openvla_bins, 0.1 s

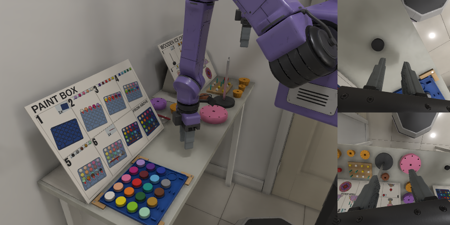R 292 -274 962, 0 87 50, -23 49 -84, 60. L 59 97 830, 0 87 50, 29 48 -83, 34. Base. Camera 1335, 0 -87 -50

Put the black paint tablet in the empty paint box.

128 128 128 128 128 128 162 132 126 137 128 128 128 92 128 128 128
